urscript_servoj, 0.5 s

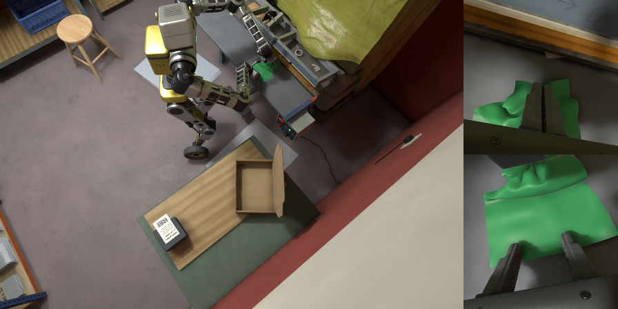R joints 62 10 -104 88 -153 51 -116, 441 95 776, 47 38 -80, 64 -77 0, 50. L joints 74 24 -104 78 -128 72 105, 543 166 797, 34 26 -90, 60 -80 0, 2. Torso joints 428. Base. Camera 234 -942 2233, 2 33 -95, 100 -5 0
servoj([1.0859, 0.1725, -1.8163, 1.5440, -2.6727, 0.8834, -2.0197]) # right
rq_move(139) # right
servoj([1.2921, 0.4213, -1.8208, 1.3694, -2.2341, 1.2533, 1.8296]) # left
rq_move(251) # left
set_torso([0.428])
set_base([0.000, 0.000, 0.0000])

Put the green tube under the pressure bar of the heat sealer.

servoj([1.0824, 0.1689, -1.8201, 1.5335, -2.6697, 0.8810, -2.0222]) # right
servoj([1.2939, 0.3963, -1.8813, 1.3838, -2.4043, 1.2851, 1.9332]) # left
rq_move(255) # left
set_base([0.000, 0.000, -0.0004])
